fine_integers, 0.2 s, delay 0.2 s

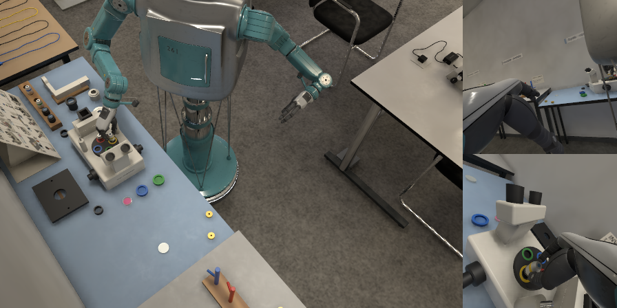R 354 -243 132, 0 0 -100, 95 -31 0, 9, tips 15 29 124, 15 62 126, 7 45 63. L 45 399 150, 46 -58 -67, -83 -1 -55, 96, tips 15 12 123, 21 -106 124, 4 -106 125. Base. Camera 1150 403 1471, -54 -10 -84, -27 96 6
35421,-24348,13246,-25401,-18474,-69,897,1547,2940,12405,1528,6191,12561,658,4484,6277,4528,39939,15013,18285,-21923,12583,9600,1516,1198,12310,2118,-10567,12424,411,-10621,12529,0,0,0

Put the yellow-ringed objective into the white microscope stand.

34933,-24365,12652,-25324,-18585,-205,0,1674,4560,11941,1778,4643,12051,651,4433,6341,4521,39943,15014,18284,-21925,12583,9600,1513,1197,12310,2123,-10566,12424,411,-10620,12530,-24,-3,-3
